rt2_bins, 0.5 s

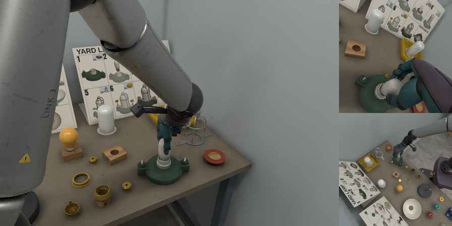R 529 -2 107, 0 0 -100, 77 64 0, 31, tips 15 20 125, 24 67 126, 6 66 126, -10 40 66, -21 39 59. Camera 6 -278 558, 77 39 -50, 48 -87 6

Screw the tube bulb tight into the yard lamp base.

0 128 128 128 128 128 128 218 129 138 125 128 123 126 128 122 126 128 128 124 129 129 124
